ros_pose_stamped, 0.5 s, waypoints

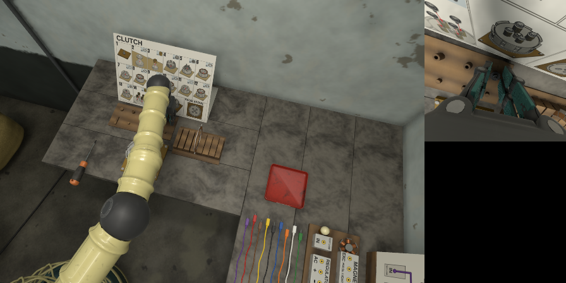R 982 -171 34, 0 0 -100, 20 -98 0, 24. Base. Camera 543 -581 1071, 37 17 -91, 41 -91 0
pose: {position: {x: 0.9822, y: -0.1712, z: 0.0343}, orientation: {x: -0.995, y: -0.100, z: 0.000, w: 0.001}}
gripper: {position: 0.0245}
base: {forward: 0.0000, left: 0.0000, turn_left: 0.000}

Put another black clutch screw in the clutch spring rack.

pose: {position: {x: 0.9362, y: -0.1625, z: 0.1024}, orientation: {x: -0.995, y: -0.100, z: -0.001, w: 0.001}}
base: {forward: 0.0000, left: 0.0001, turn_left: 0.000}
